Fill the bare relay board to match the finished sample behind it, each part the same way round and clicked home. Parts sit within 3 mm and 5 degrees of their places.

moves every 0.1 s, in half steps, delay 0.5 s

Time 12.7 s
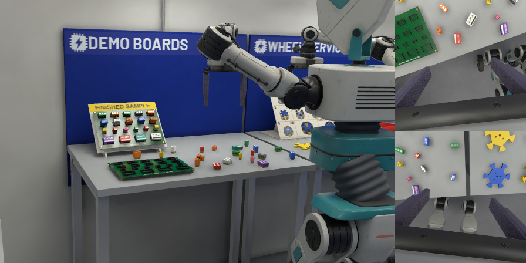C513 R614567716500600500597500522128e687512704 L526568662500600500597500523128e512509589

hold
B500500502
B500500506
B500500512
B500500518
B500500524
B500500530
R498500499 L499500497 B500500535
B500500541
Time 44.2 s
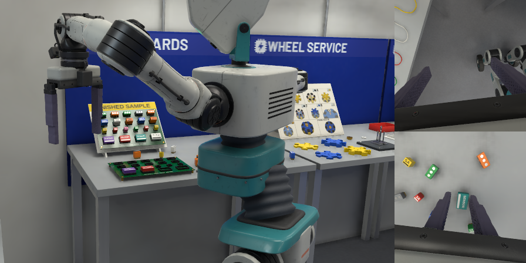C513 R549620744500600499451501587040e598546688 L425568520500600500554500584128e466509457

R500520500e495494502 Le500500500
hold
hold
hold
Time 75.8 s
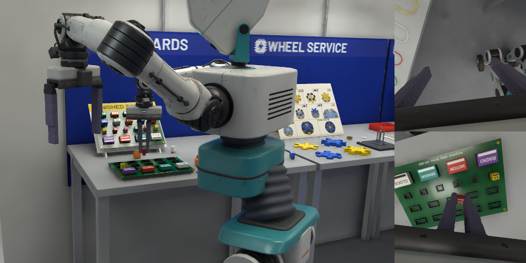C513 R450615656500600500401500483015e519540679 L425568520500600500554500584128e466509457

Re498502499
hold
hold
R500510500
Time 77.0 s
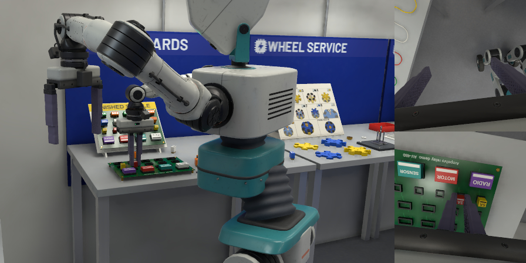C513 R445625650500600499409499458015e515545676 L425568519500600500554500584128e466510457

R506530500
R504522501
R504512501
R502502501
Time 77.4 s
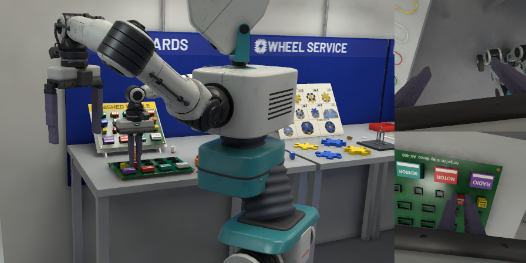C513 R445626650499600500409499458015e515545675 L426568519500600500554500584128e466510457

R500496500
R500494500
hold
hold
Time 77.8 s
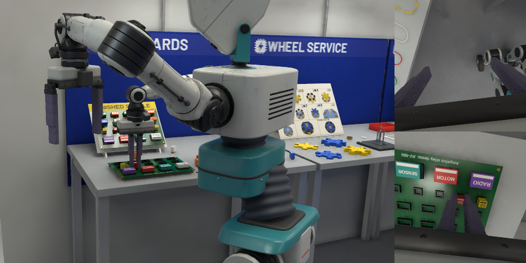C513 R445626650499600500409499458015e515546675 L425568519500600500554500584128e466510457

R500494500500500500513
hold
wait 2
R500490500
R500470500
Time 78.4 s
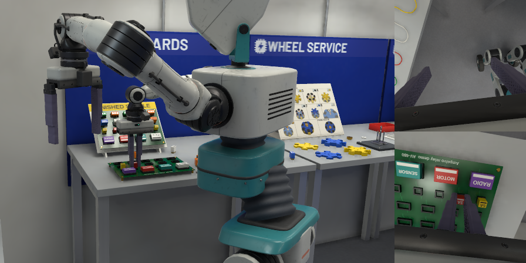C513 R445626650500600500409500458015e515546675 L425568520500600500554500584128e466510457

R507462503501502498500
R519472507500504500500
R537484514500508500500
R558494522500512500500e550484537
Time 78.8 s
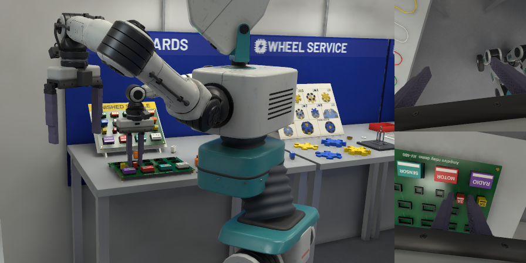C513 R445625650500600500409500458028e515545675 L425568520500600500554500584128e466510457

R578498530500516500500
R595500537498520499500
R604502542499522497500
R609500545499522497500
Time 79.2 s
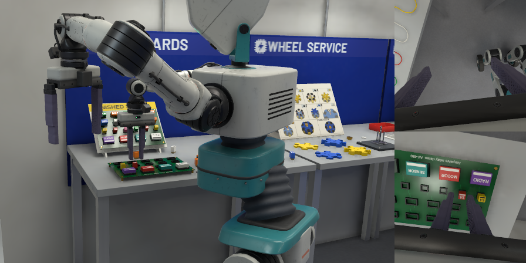C513 R449618652500600500408500461028e519542679 L425568520500600500554500584128e466510457

R612500543501524498500
R612500543501524498500e615498523
R612500543499522497500e615502513
R612500543499522497500e625508504
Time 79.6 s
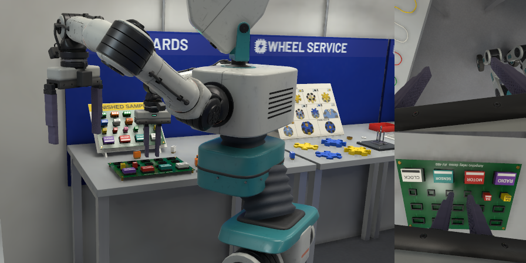C513 R469618660499600500403499475028e537540689 L425568520500600500554500584128e466509457

R611502545501524498500e625512493
R611502545501524498500
R611500545499522497500
R612500543499522497500
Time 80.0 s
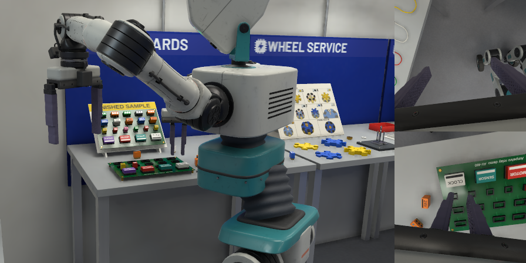C513 R493618669499600500400499492028e564540694 L425568520500600500554500584128e466510457

R611500545501522498500
R611500545501522496500
R608500542501524498500
R604500541501524498500
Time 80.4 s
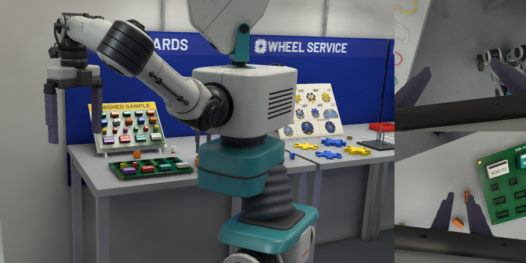C513 R517618678499600500400499510028e592544690 L425568520500600500554500584128e466510457

R593504536499520497500e563522437
R576506532501516498500
R553514523501512498500
R535520514
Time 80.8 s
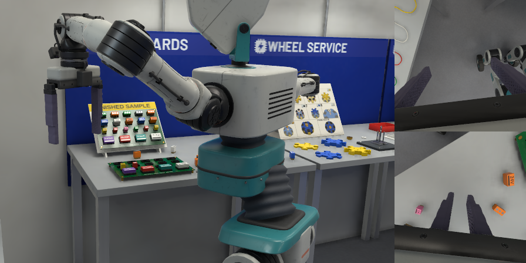C513 R538618687499600500403499524028e616549676 L425568520500600500554500584128e466510457

R517530507501504498500
R506540502
R502540501
R500530500
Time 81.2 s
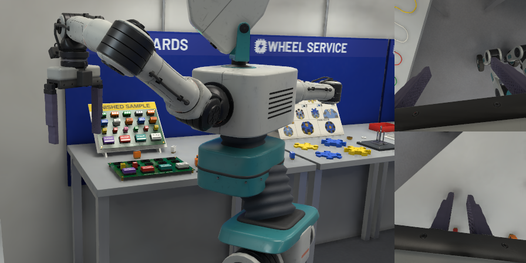C513 R557619694499600500408499538028e627553664 L425568520500600500554500584128e466509457

R500518500e500504500
R500508500e501508498
hold
hold
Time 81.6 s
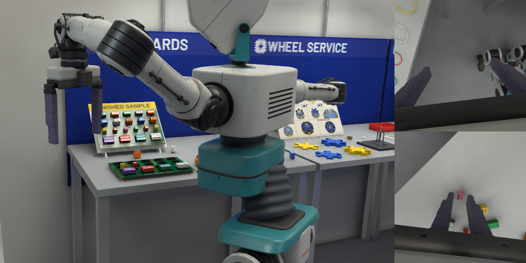C513 R561627695500600500409500541028e628552663 L425568520500600500554500584128e466509457

hold
R500500500500500500472
hold
hold
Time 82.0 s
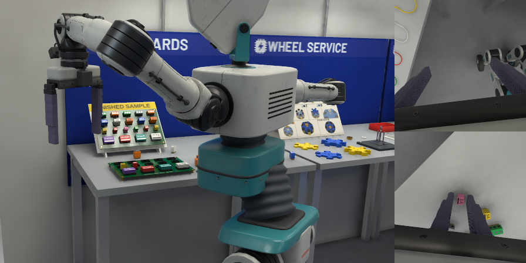C513 R561630695500600500409500541028e628553663 L425568520500600500554500584128e466509457

hold
hold
hold
R498488499
R498468499
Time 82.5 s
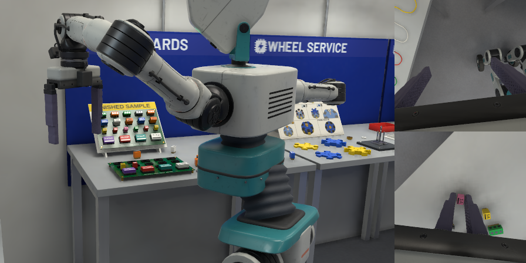C513 R561630695500600500409500541013e628553663 L425568520500600500554500584128e466509457

R493454497
R481452493500502500500
R463458486498508499500
R442466478498512499500
R422474470500516500500
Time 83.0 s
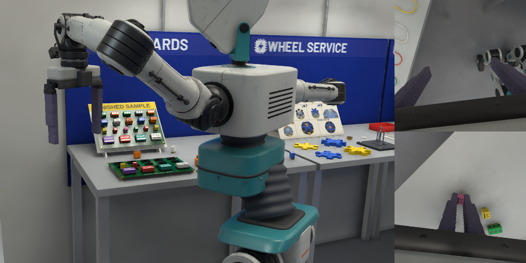C513 R561626695500600500409500541013e628553663 L425568520500600500554500584128e466509457

R405484463500518500500
R394494459500520500500
R388500457499522502500
R388500457499522502500
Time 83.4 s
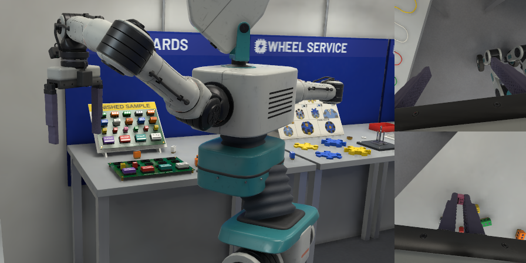C513 R553617692500600500411500545013e624551668 L425568520500600500554500584128e466509457

R388500457499522502500
R388500457499522502500e380472539
R386500456499522502500
R387498458501522503500
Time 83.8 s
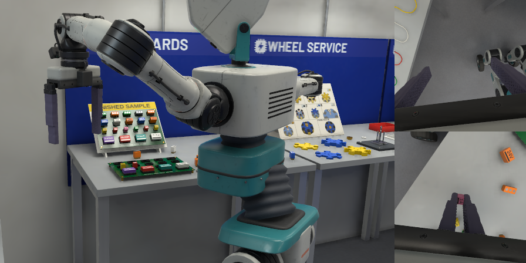C513 R527615682501600500420500560013e605546684 L425568520500600500554500584128e466509457

R388500457499522502500
R387500458499522502500
R388500457499522502500
R390500457501522503500e388492474
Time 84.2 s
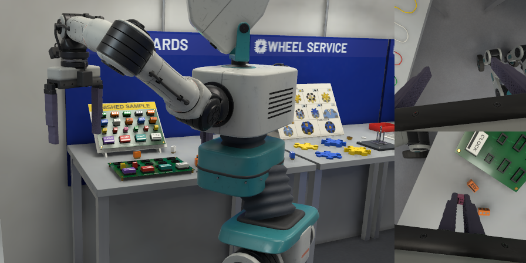C513 R505615674501600500430501571013e577541694 L425568520500600500554500584128e466509457

R395500461501522503500e397490466
R406504466501520503500
R423514472499516502500
R445528481501510503500
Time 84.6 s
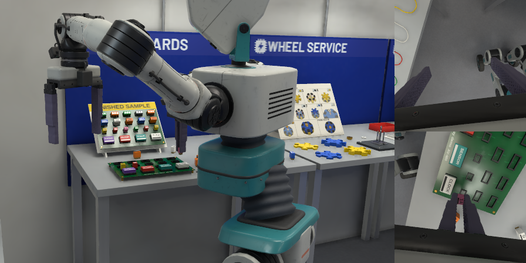C513 R481615665501600500443501582013e549539692 L425568520500600500554500584128e466509457

R466544489501506503500
R482540495
R494520500499502502500
hold
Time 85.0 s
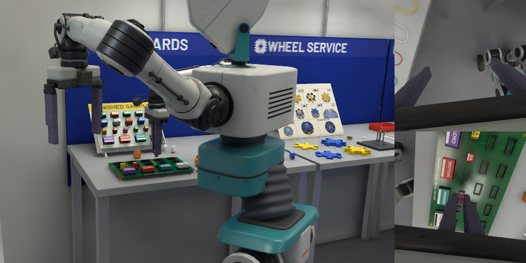C513 R459617656501600500456501590013e529539685 L425568519500600500554500584128e466509457

hold
hold
R499508502
R501514503
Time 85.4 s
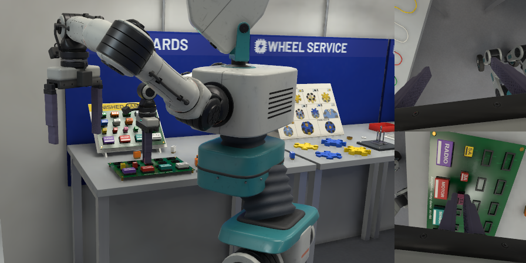C513 R455623655500600500458500591013e524543682 L425568520500600500554500584128e466509457

R501512503
R500506504
R503504499
R504508495
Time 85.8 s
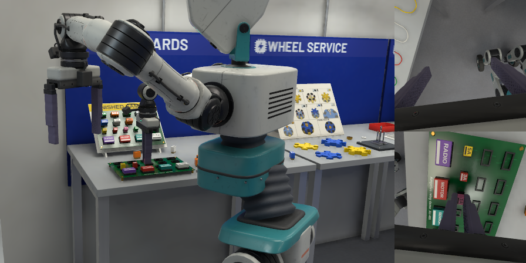C513 R455625655500600500458500591013e524543682 L425568520500600500554500584128e466509457

R505516498
R504524500
R506530502
R506530500
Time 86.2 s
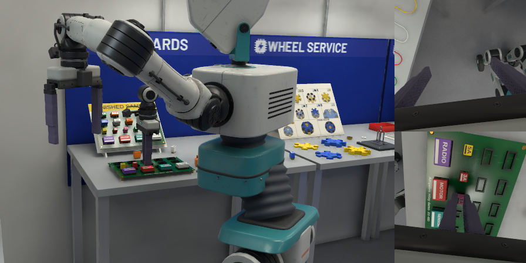C513 R456626655500600500459500591013e524544683 L425568520500600500554500584128e466509457

R506522500
R504512501e498500499
R502504501e497494497 Le500496500
R500496500
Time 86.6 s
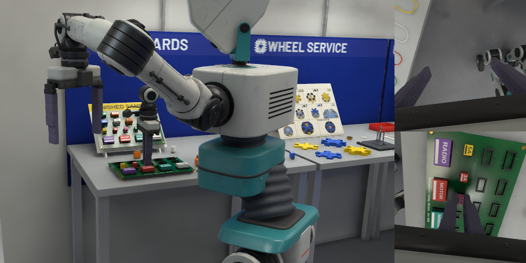C513 R456626655499600500459499591013e524544683 L426568519500600500554500584128e466509457

R500494500
hold
hold
hold
R500494500500500500515
